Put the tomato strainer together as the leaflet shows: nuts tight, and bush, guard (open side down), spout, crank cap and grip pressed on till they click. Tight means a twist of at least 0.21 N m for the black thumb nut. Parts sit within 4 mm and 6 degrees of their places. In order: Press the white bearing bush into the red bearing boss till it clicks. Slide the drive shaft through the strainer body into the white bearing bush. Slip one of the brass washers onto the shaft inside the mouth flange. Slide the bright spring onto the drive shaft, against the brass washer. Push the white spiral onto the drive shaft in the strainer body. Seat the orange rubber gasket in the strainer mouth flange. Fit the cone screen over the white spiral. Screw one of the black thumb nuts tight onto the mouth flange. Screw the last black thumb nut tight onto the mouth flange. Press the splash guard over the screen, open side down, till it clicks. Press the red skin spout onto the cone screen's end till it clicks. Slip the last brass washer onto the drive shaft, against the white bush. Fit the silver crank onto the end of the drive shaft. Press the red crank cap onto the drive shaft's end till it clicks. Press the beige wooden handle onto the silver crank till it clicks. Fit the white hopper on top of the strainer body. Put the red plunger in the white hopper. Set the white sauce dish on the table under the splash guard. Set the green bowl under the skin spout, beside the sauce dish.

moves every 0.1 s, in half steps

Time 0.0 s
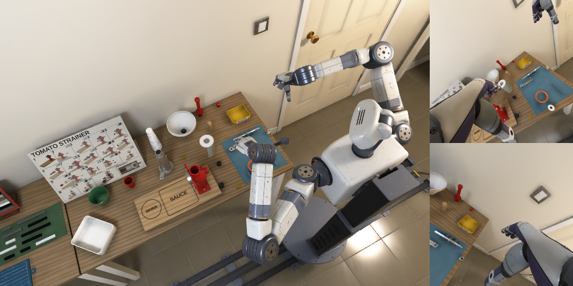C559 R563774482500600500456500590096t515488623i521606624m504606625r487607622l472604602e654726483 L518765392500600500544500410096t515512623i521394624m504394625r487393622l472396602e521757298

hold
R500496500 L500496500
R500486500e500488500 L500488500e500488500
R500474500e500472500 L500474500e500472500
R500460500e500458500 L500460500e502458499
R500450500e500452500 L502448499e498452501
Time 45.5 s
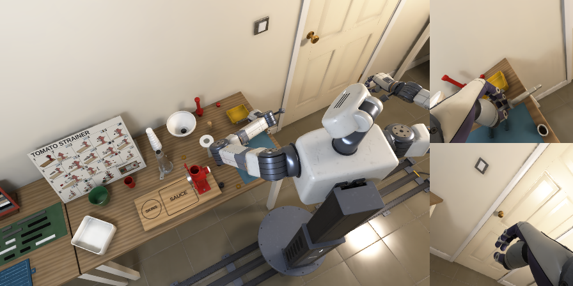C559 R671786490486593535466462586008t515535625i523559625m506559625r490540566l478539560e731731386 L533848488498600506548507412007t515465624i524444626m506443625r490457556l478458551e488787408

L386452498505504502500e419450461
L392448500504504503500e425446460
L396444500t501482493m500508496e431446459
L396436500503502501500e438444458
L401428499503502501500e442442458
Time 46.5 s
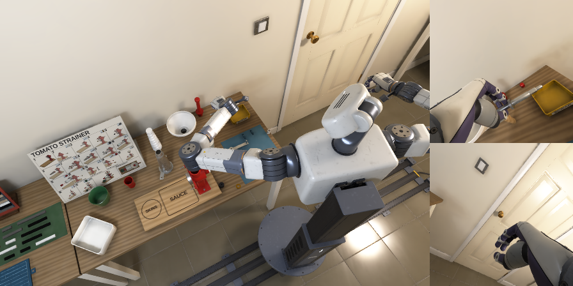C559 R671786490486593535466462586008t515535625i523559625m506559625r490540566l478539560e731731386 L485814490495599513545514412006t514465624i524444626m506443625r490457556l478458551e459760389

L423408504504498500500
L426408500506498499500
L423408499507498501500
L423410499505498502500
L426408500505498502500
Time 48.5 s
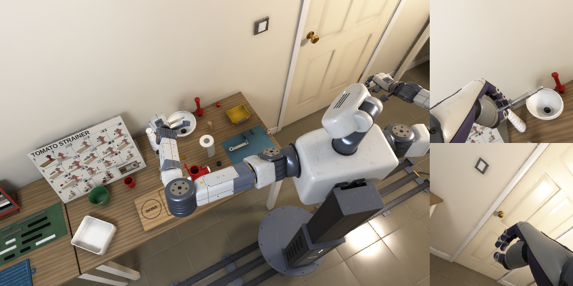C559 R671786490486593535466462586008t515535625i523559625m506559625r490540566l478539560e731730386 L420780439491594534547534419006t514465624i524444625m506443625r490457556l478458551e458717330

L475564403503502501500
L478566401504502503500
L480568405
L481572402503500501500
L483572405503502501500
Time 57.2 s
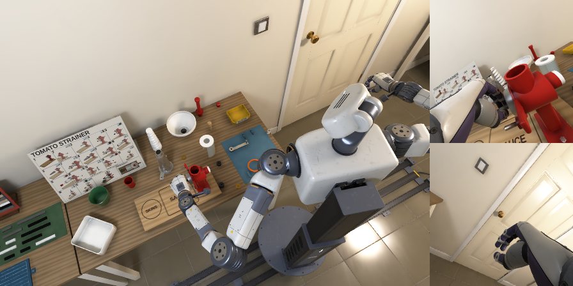C559 R671786490486593535466462586008t515535625i523559625m506559625r490540566l478539560e731731386 L438828390491590542545542421006t515465624i523444626m507443626r490457556l478458551e494755293

L503508501505500488500
L503510501507500487500
L504510500507500487500
L504510500507500487500
L503510501505500488500
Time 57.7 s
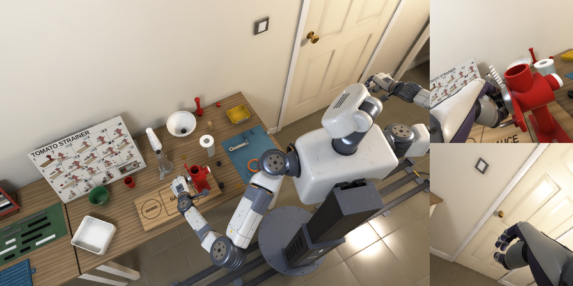C559 R671786490486593535466462586008t515535625i523559625m506559625r490540566l478539560e731731386 L439831391500588547550541423006t515465624i523444626m507443626r490457556l478458551e494758294

L505506504504500491500
L507504505503500494500
L508502503
L508498503
L506496503
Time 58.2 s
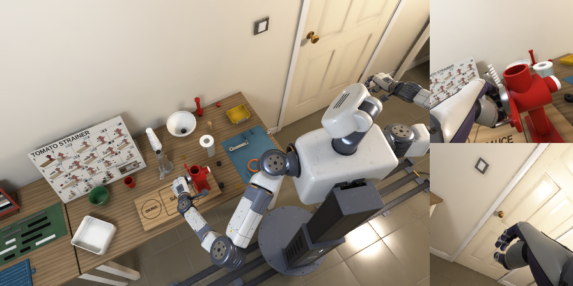C559 R671786490486593535466462586008t515535625i523559625m506559625r490540566l478539560e731731386 L441832392504587549552540424006t514465624i523444626m507443626r490457556l478458551e493759294

L499500498
L498500496
hold
hold
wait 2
L500500500t502490497i499505498m499504498
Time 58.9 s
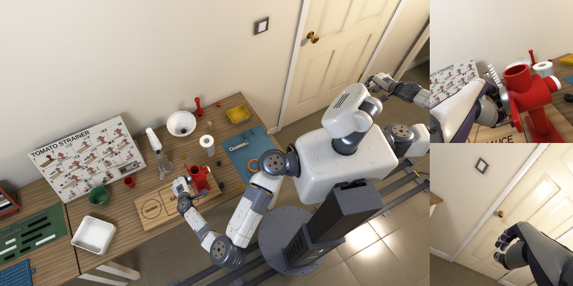C559 R671786490486593535466462586008t515535625i523559625m506559625r490540566l478539560e731731386 L441832391504587549551540424006t515465624i523444626m507443626r490457556l478458551e493759294

L501500502t500499500i500501500m500501500
Lt500502500i500498500m500498500
Lt500504500i500496500m500496500
L500498500t500506500i500490500m500492500r500501502l500501501
Lt501507500i500493500m500493500r500502504
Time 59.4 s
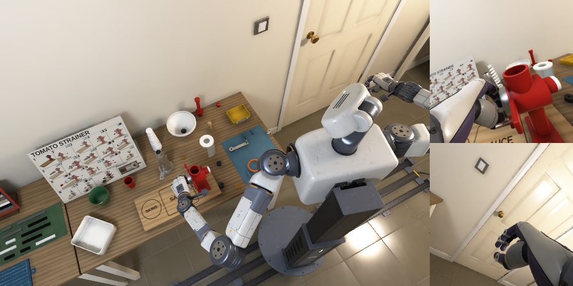C559 R671786490486593535466462586008t515535625i523559625m506559625r490540566l478539560e731731386 L441832392504587549551540424015t514469624i524439626m506439626r490457556l478459551e493759294

Lt501506500m500496500r500503505l501502505
Lt501505500r500501506l501501504
Lt501508500i500496500m500497500
Lt502508500i500495500r500499503l500500502
Lt502508500i500494500r500500502
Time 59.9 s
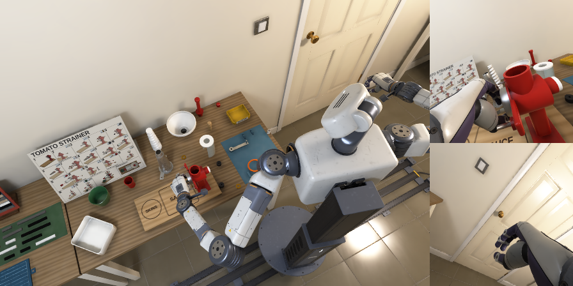C559 R671786490486593535466462586008t515535625i523559625m506559625r490540566l478539560e731731386 L440831392504587549551540424026t514475624i523435625m506432626r490459563l478460556e492758295

Li501494500r500500502l500500502
L503500494t502508500i501491501m500498500
L500496491i501491501r500501501l500500502
L490496489496502493500t502507500i501492501r500501501
L475502486491508478500i500498500l501500501
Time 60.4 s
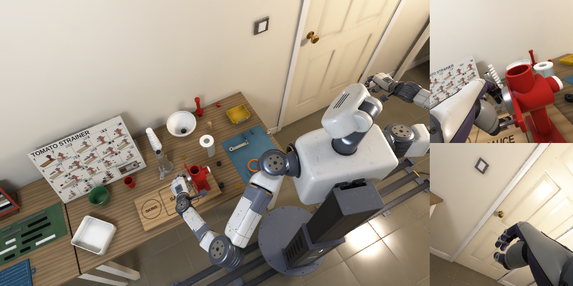C559 R671786490486593535466462586008t515535625i523559625m506559625r490540566l478539560e731731386 L440831391506587548551539423040t516483624i524426625m506430626r490460566l478461559e491757295

L459508485483516464500t500497500i499501500m500500499
L451512485480518456500t499489499i499505499m500503498r500500499l501500499
L451512487478520453500t499494501i500503500m500499500r500499500l500501500
L454514485478518453500t499499500i500501500m500499500r500499500
L462510488483516464500t500495500i500503500m500502500r500500499l500500499
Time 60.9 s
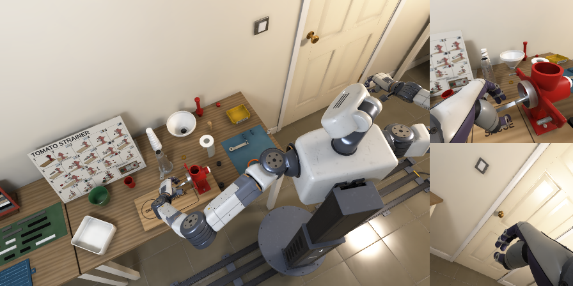C559 R671786490486593535466462586008t515535625i523559625m506559625r490540566l478539560e731731386 L430834386543585531547508412033t515477624i524429625m506430625r490459566l479461559e468743313

L478504491490508480500t499500500i500500501m500499500r500501500l500500501
Li500499500l500500501
Lt500502500i500499500r500500501
L502500499500500500500
hold
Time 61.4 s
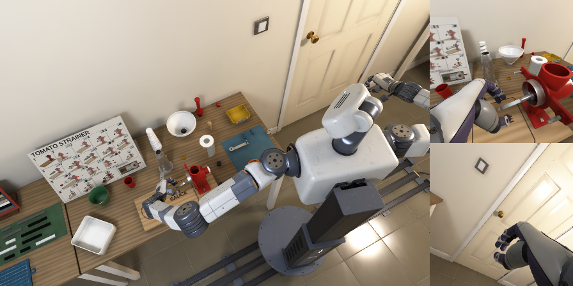C559 R671786490486593535466462586008t515535625i523559625m506559625r490540566l478539560e731731386 L428834385552582525544500410033t515477624i524429625m507429625r490460566l478461560e463742319

hold
L505512506e506518495
L514522509t500495500i500502500m500502500r500500499l501500499e523554479
L516528510t500500501i501500500m500499500r499500500e532570475
L514524509t500495499i500503499m500502499r500500499e530560480
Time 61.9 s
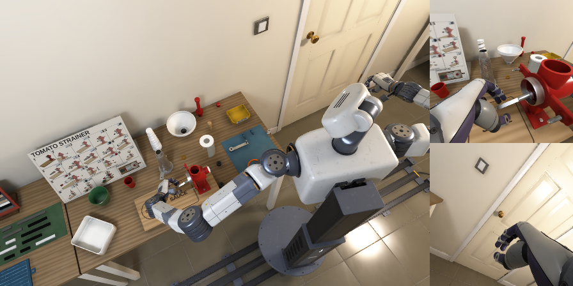C559 R671786490486593535466462586008t515535625i523559625m506559625r490540566l478539560e731730386 L430838386552582525544500410029t515475624i524430625m507430625r490460566l479461559e467750316

L507514505t500501500i500501500m500501500r500500501e514532493
Le505512497
Ll500500501
Lt500496500i500504500m500504500
L502500499i500505500
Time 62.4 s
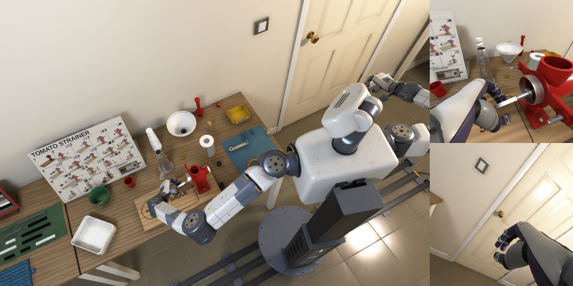C559 R671786490486593535466462586008t515535625i523559625m506559625r490540566l478539560e731730386 L431839387552582525544500410027t515474624i524432625m506432625r490460567l479461560e469754315

Li500505500m500504500r500500499
Lt500496500i500505500m500504500
Li500505500m500504500
Lt500497500i500505500m500504500
Lt500496500i500505500m500504500
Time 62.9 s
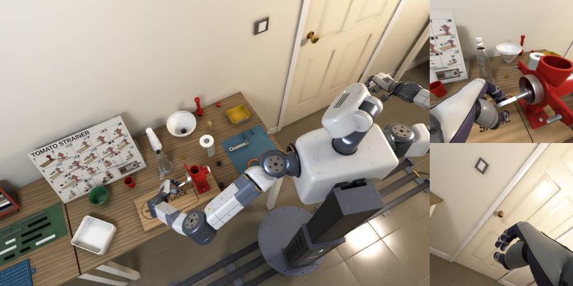C559 R671786490486593535466462586008t515535625i523559625m506559625r490540566l478539560e731730386 L431839387552582525544500410014t515468624i524440625m506439625r490460566l479461560e469754315

L500500500i500505500m500504500
Lt500496500i500505500m500505500
Lt500496500i500506500m500505500
Lt500496500m500505500
Lt500496500m500505500
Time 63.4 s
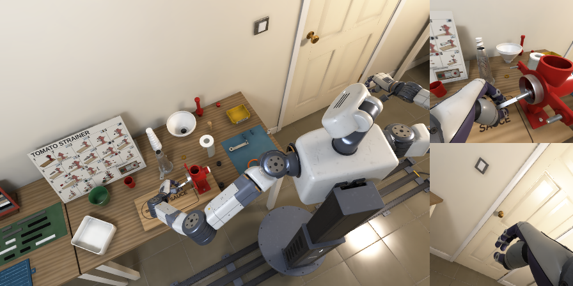C559 R671786490486593535466462586008t515535625i523559625m506559625r490540566l478539560e731730386 L431839387552582525544500410000t515462624i524448626m506446625r490460566l479461560e469754315

L500498500t500496500
L497488499t499496500
L496476497t500497499i499503499m500501499l500500499
L496468497t501493497i498507498m499503498r500499498l500500498
L498466496t502488495i497509497m499505497r500500497l501500497
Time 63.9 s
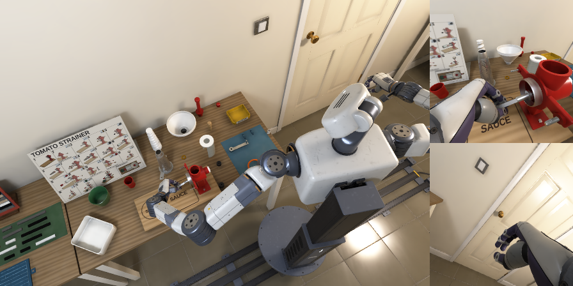C559 R671786490486593535466462586008t515535625i523559625m506559625r490540566l478539560e731730386 L430836387552582525544500410000t515460624i524449626m506449625r490460565l479461559e469751314

L499472498t501488495i497509496m499505497r500500497
L502478499i497510496m500505498r500500497l501499497
L505486502r500500497
L508490503r500500497l500500498
Lr500500497l500500498
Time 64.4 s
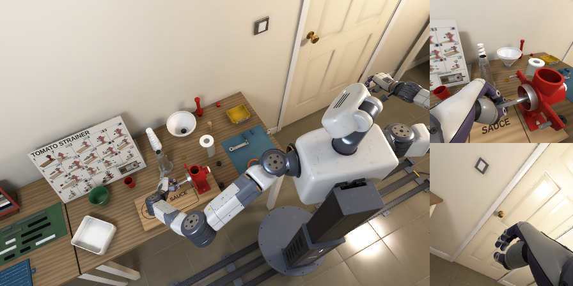C559 R671786490486593535466462586008t515535625i523559625m506559625r490540566l478539560e731730386 L431831387552582525545500410000t515458623i523450626m506451624r490460561l479460555e469748312

L503498501500502500500l500500498
Lr500499497l500499498
Ll500499498
hold
L503500501r499499499l500499499
